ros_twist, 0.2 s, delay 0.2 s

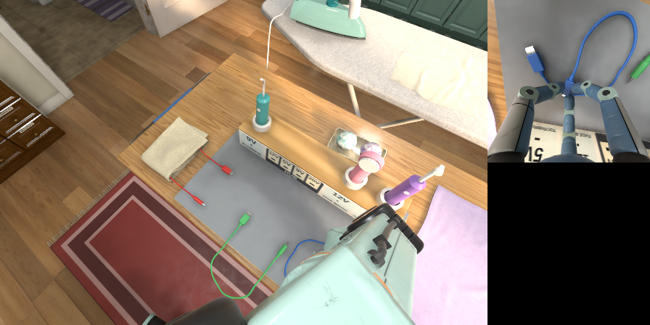R 533 -275 37, 0 0 -100, 36 93 0, 13, tips 0 -15 146, 11 7 144, -13 9 145. Base. Camera 379 -141 661, 37 25 -89, 51 -86 -3

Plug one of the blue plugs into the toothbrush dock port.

twist: {linear: {x: -0.040, y: 0.016, z: -0.005}, angular: {x: 0.00, y: 0.00, z: 0.00}}
gripper: {position: 0.000}
thumb: {thumb_x: 0.000, thumb_y: 0.000, thumb_z: 0.000}
index: {index_x: 0.000, index_y: 0.000, index_z: 0.000}
middle: {middle_x: 0.000, middle_y: 0.000, middle_z: 0.000}
cmd_vel: {linear: {x: 0.000, y: 0.000}, angular: {z: 0.00}}
